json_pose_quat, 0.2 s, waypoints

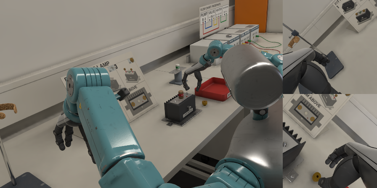R 606 -389 74, 0 8 -100, 100 10 0, 37, tips 16 21 124, 24 73 125, 7 73 125. L 429 398 232, 0 0 -100, -100 0 0, 96, tips 15 12 123, 21 -106 124, 4 -106 125. Base. Camera -86 704 603, 64 -67 -39, -75 -65 -10
{"right": {"position": [0.606, -0.389, 0.074], "rotation": [0.027, -0.671, -0.740, -0.028], "gripper": 0.037, "thumb": [0.016, 0.021, 0.124], "index": [0.024, 0.073, 0.125], "middle": [0.007, 0.073, 0.125]}, "left": {"position": [0.429, 0.398, 0.232], "rotation": [0.000, -0.707, 0.707, 0.000], "gripper": 0.096, "thumb": [0.015, 0.012, 0.123], "index": [0.021, -0.106, 0.124], "middle": [0.004, -0.106, 0.125]}, "base": [0.000, 0.000, 0.000]}

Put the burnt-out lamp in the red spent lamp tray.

{"right": {"position": [0.607, -0.389, 0.100], "rotation": [0.042, -0.727, -0.684, -0.047], "gripper": 0.038, "thumb": [0.015, 0.021, 0.124], "middle": [0.007, 0.074, 0.125]}}
